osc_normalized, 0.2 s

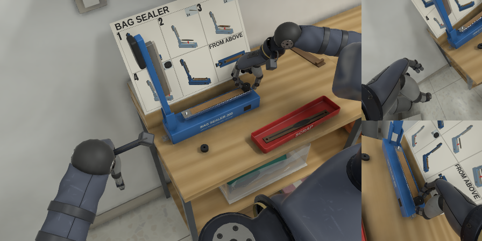R 580 -128 89, 0 -1 -100, 75 67 -1, 30, tips 15 25 124, 24 69 125, 6 69 125, -9 40 63, -21 39 57. L 398 357 184, 0 0 -100, -100 0 0, 70, tips 15 -5 124, 24 -89 125, 7 -89 125, -10 -40 66, -21 -39 60. Base. Camera -74 310 810, 64 -19 -74, -41 -90 -12

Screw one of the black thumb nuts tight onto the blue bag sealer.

[0.005, -0.004, 0.002, 0.002, 0.000, 0.544, 0.37, 0.003, 0.013, 0.000, 0.000, 0.000, 0.000, 0.000, 0.000, 0.000, 0.000, 0.000, 0.014, 0.000, 0.000, 0.000, 0.000, 0.000, 0.000, 0.000, 0.000, 0.000, -0.45, 0.000, 0.000, 0.000, 0.000, 0.000, 0.000, 0.000, 0.000, 0.000, 0.000, 0.000, 0.000, 0.000, 0.000, 0.000, 0.000, 0.000, 0.000]
